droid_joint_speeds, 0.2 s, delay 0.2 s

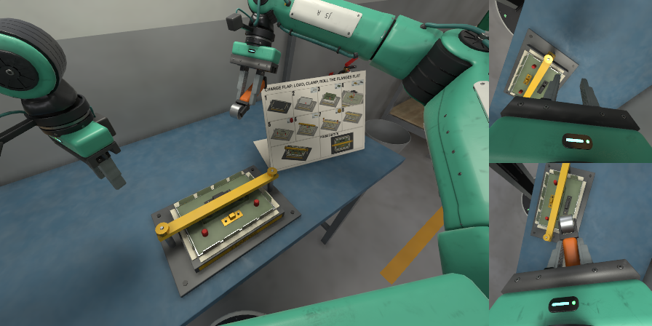R joints 108 28 -91 76 -52 99 -85, 608 -103 1152, -31 28 -91, 67 75 0, 28. L joints 121 51 -97 126 115 -92 -146, 423 198 1111, 0 0 -100, 65 76 0, 41. Torso joints 603. Base. Head -10 45. Camera 136 -14 1396, 69 -12 -71, -17 -98 0

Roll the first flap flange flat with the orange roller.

[-0.25, -0.42, -0.07, -0.21, -0.36, 0.14, -1.15, 1.00, 0.00, 0.00, 0.00, 0.00, 0.00, 0.00, 0.00, 0.63, 0.002, 0.000, 0.000, 0.00, 0.00, 0.00]
